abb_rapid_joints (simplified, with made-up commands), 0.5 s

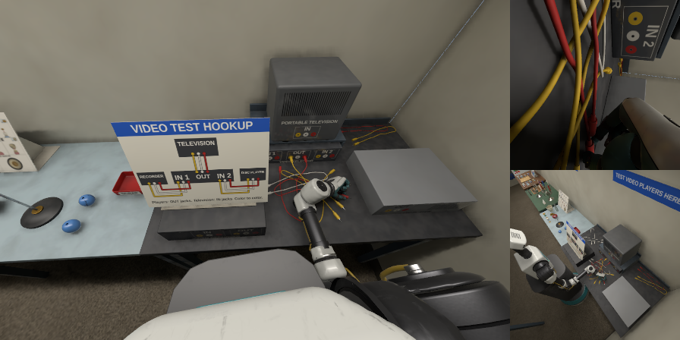R joints 0 9 89 -52 -74 20, 368 -444 12, -36 -70 -61, 89 -46 1, 1, tips 15 36 124, 15 61 127, 6 44 74, -10 40 66, -21 39 60. Torso joints 368. Base. Head -9 52. Camera 76 -14 661, 59 -9 -80, -15 -99 0
MoveAbsJ [-0.3,8.5,89.4,-52.3,-74.5,19.7], v10, fine, tool0;
g_MoveTo 1.2;
Set_thumb [14.7,35.9,124.4];
Set_index [15.2,60.5,127.1];
Set_middle [6.3,43.6,74.2];
Set_ring [-9.9,40.2,65.8];
Set_little [-21.1,39.4,59.7];
Set_torso [367.7];
Set_base [0.0,0.0,0.0];
Set_head [-8.7,51.6];

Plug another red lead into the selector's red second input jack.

MoveAbsJ [-0.1,8.7,92.3,-51.3,-76.6,16.8], v30, fine, tool0;
g_MoveTo 0.0;
Set_thumb [16.8,53.6,117.4];
Set_index [19.5,37.3,117.7];
Set_middle [6.3,43.6,71.2];
Set_ring [-9.9,40.2,62.8];
Set_little [-20.1,39.4,56.2];
Set_base [0.0,0.1,0.0];
